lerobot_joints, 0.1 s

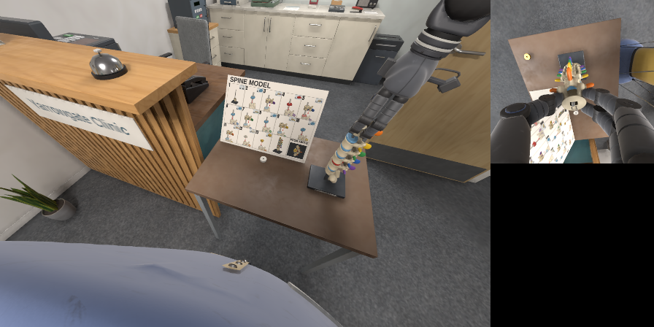R joints 143 34 -122 125 -58 35 8, 597 -106 289, 2 12 -99, -99 14 0, 31, tips 0 -27 176, 15 26 178, -15 26 178. Torso joints 525. Base. Camera 124 28 575, 57 27 -78, 43 -90 0
{"j1.pos": 143.1, "j2.pos": 34.1, "j3.pos": -121.7, "j4.pos": 124.7, "j5.pos": -58.4, "j6.pos": 34.6, "j7.pos": 8.4, "grip.pos": 20, "thumb_x.pos": 0.0, "thumb_y.pos": -27.3, "thumb_z.pos": 176.2, "index_x.pos": 15.2, "index_y.pos": 25.7, "index_z.pos": 177.7, "middle_x.pos": -15.2, "middle_y.pos": 26.4, "middle_z.pos": 177.6, "t1.pos": 524.9, "forward.pos": 0.0, "left.pos": 0.0, "turn_left.pos": 0.0}

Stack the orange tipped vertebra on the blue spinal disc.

{"j1.pos": 143.1, "j2.pos": 33.9, "j3.pos": -122.3, "j4.pos": 124.9, "j5.pos": -57.7, "j6.pos": 34.1, "j7.pos": 8.7, "grip.pos": 10, "thumb_x.pos": 0.0, "thumb_y.pos": -16.3, "thumb_z.pos": 173.2, "index_x.pos": 15.2, "index_y.pos": 17.7, "index_z.pos": 175.7, "middle_x.pos": -15.2, "middle_y.pos": 17.4, "middle_z.pos": 175.6, "t1.pos": 524.9, "forward.pos": 0.0, "left.pos": -0.1, "turn_left.pos": 0.0}
